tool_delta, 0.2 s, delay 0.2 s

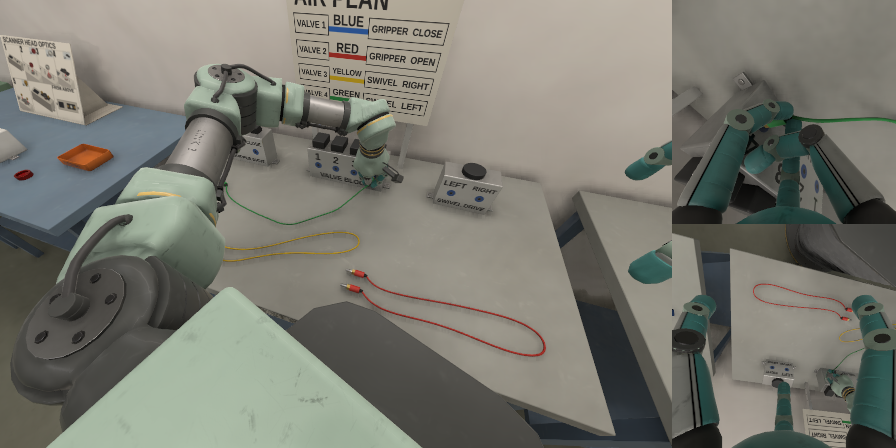R 299 151 122, 0 100 0, -80 0 60, 142, tips 0 -82 147, 71 41 147, -71 41 147. L 102 477 574, 10 94 32, -31 33 -89, 18, tips 0 -28 101, 9 7 143, -10 7 144. Base. Head 36 49. Camera 537, 0 76 65, 100 0 0

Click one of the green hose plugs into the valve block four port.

R499500500500500500500 L500485505501500500486t500500501i489490499m511490499 B500500500
